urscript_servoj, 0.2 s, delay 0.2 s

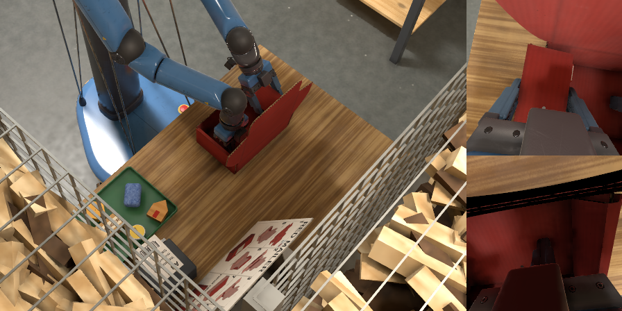R joints -17 17 70 0 -87 17, 511 -81 795, 0 -1 -100, 1 -100 1, 0. L joints -24 -1 96 -16 -69 24, 513 82 850, 51 5 -86, -2 -100 -7, 76. Torso joints 745. Base. Camera 1130 -845 2503, -30 38 -87, 74 67 4
servoj([-0.3044, 0.2910, 1.2207, -0.0084, -1.5154, 0.2996]) # right
rq_move(255) # right
servoj([-0.4237, -0.0107, 1.6783, -0.2792, -1.2035, 0.4174]) # left
rq_move(49) # left
set_torso([0.745])
set_base([0.000, 0.000, 0.0000])

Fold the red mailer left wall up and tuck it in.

servoj([-0.2995, 0.2958, 1.2004, -0.0067, -1.4970, 0.2950]) # right
servoj([-0.4163, -0.0077, 1.6600, -0.2671, -1.1814, 0.4180]) # left
rq_move(73) # left
set_base([0.001, 0.000, 0.0005])
